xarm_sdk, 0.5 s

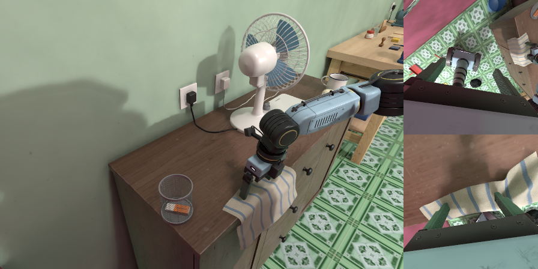R 460 -467 815, 9 -9 -99, -75 -67 -1, 104. L 421 -31 1201, 0 0 -100, 0 -100 0, 110. Camera 626 23 1337, -1 -81 -58, -100 0 2
right.set_servo_cartesian([459.8, -467.0, 814.7, -179.7, -7.2, -48.3])
right.set_gripper_position(807)
left.set_servo_cartesian([420.6, -31.0, 1201.1, 180.0, 0.0, 0.1])
left.set_gripper_position(850)

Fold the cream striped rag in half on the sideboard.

right.set_servo_cartesian([454.0, -462.3, 812.8, -179.4, -7.0, -47.8])
left.set_servo_cartesian([420.9, -31.4, 1201.0, 180.0, -0.1, 0.1])
